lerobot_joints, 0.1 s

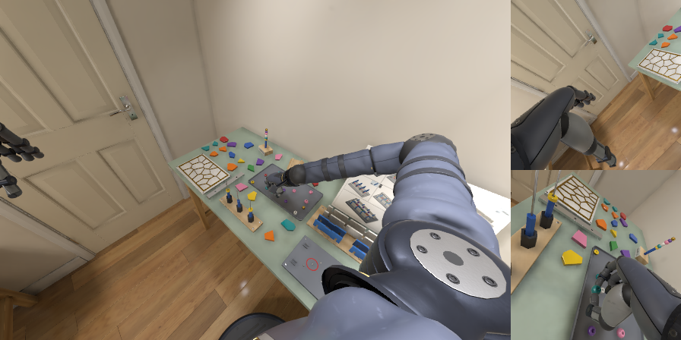R joints 81 72 -117 107 35 -32 65, 501 -362 54, 1 0 -100, 100 8 1, 5, tips 18 32 106, 18 60 108, 7 45 64, -10 42 58, -22 41 52. L joints 77 36 -35 106 55 -115 42, 548 216 439, 0 0 -100, -100 0 0, 96, tips 15 12 123, 21 -106 124, 4 -106 125, -13 -107 122, -28 -104 102. Torso joints 747. Base. Head -31 44. Camera 120 -43 663, 62 -37 -69, -51 -86 0
{"right_j1.pos": 81.3, "right_j2.pos": 72.1, "right_j3.pos": -117.1, "right_j4.pos": 106.6, "right_j5.pos": 34.5, "right_j6.pos": -31.9, "right_j7.pos": 65.3, "right_grip.pos": 5, "right_thumb_x.pos": 18.0, "right_thumb_y.pos": 32.4, "right_thumb_z.pos": 106.0, "right_index_x.pos": 18.1, "right_index_y.pos": 59.8, "right_index_z.pos": 107.7, "right_middle_x.pos": 6.6, "right_middle_y.pos": 44.5, "right_middle_z.pos": 64.4, "right_ring_x.pos": -10.0, "right_ring_y.pos": 41.8, "right_ring_z.pos": 57.6, "right_little_x.pos": -21.8, "right_little_y.pos": 41.5, "right_little_z.pos": 52.1, "left_j1.pos": 77.3, "left_j2.pos": 36.2, "left_j3.pos": -35.1, "left_j4.pos": 105.7, "left_j5.pos": 55.0, "left_j6.pos": -115.3, "left_j7.pos": 42.2, "left_grip.pos": 100, "left_thumb_x.pos": 15.1, "left_thumb_y.pos": 12.0, "left_thumb_z.pos": 123.1, "left_index_x.pos": 21.1, "left_index_y.pos": -105.7, "left_index_z.pos": 124.2, "left_middle_x.pos": 4.0, "left_middle_y.pos": -106.2, "left_middle_z.pos": 125.3, "left_ring_x.pos": -12.6, "left_ring_y.pos": -106.9, "left_ring_z.pos": 121.5, "left_little_x.pos": -28.1, "left_little_y.pos": -104.4, "left_little_z.pos": 102.2, "t1.pos": 746.7, "forward.pos": 0.0, "left.pos": 0.0, "turn_left.pos": 0.0, "pan.pos": -30.8, "tilt.pos": 43.5}

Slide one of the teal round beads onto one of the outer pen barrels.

{"right_j1.pos": 87.1, "right_j2.pos": 68.2, "right_j3.pos": -117.8, "right_j4.pos": 109.1, "right_j5.pos": 39.1, "right_j6.pos": -38.0, "right_j7.pos": 65.6, "right_grip.pos": 1, "right_thumb_x.pos": 18.0, "right_thumb_y.pos": 34.3, "right_thumb_z.pos": 105.5, "right_index_x.pos": 18.6, "right_index_y.pos": 55.2, "right_index_z.pos": 105.7, "right_middle_x.pos": 6.6, "right_middle_y.pos": 44.7, "right_middle_z.pos": 65.1, "right_ring_x.pos": -10.4, "right_ring_y.pos": 41.1, "right_ring_z.pos": 58.3, "right_little_x.pos": -21.1, "right_little_y.pos": 40.7, "right_little_z.pos": 52.8, "left_j1.pos": 77.1, "left_j2.pos": 36.3, "left_j3.pos": -35.1, "left_j4.pos": 105.8, "left_j5.pos": 55.0, "left_j6.pos": -115.2, "left_j7.pos": 42.2, "left_grip.pos": 100, "left_thumb_x.pos": 15.1, "left_thumb_y.pos": 12.0, "left_thumb_z.pos": 123.1, "left_index_x.pos": 21.1, "left_index_y.pos": -105.7, "left_index_z.pos": 124.2, "left_middle_x.pos": 4.0, "left_middle_y.pos": -106.2, "left_middle_z.pos": 125.3, "left_ring_x.pos": -12.6, "left_ring_y.pos": -106.9, "left_ring_z.pos": 121.5, "left_little_x.pos": -28.1, "left_little_y.pos": -104.4, "left_little_z.pos": 102.2, "t1.pos": 747.6, "forward.pos": 0.0, "left.pos": 0.0, "turn_left.pos": 0.0, "pan.pos": -30.7, "tilt.pos": 43.6}
